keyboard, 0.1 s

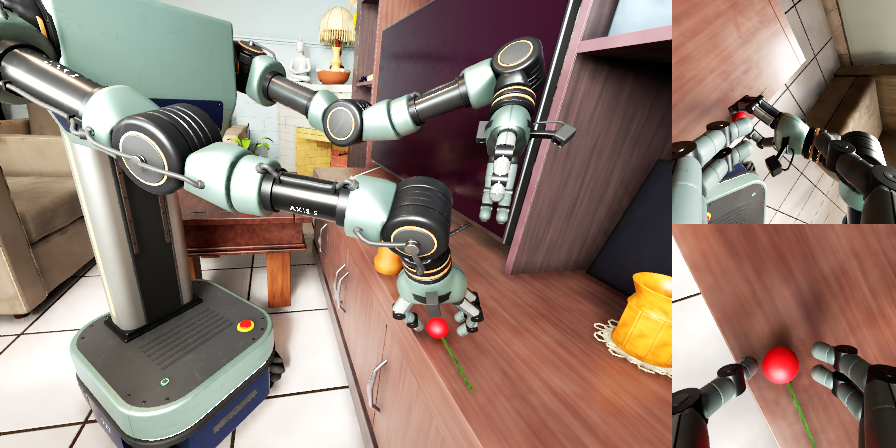R 179 320 393, 36 87 33, 93 -29 -22, 48, tips 0 -32 145, 12 32 146, -12 32 146. L 232 122 413, -25 78 -58, -41 -62 -66, 55, tips 0 37 145, 12 -36 146, -12 -36 146. Camera 346, 2 37 93, 100 -5 0

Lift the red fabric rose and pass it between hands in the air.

R> x7 thumb 0 3 0 index 0 -2 0 middle 0 -2 0
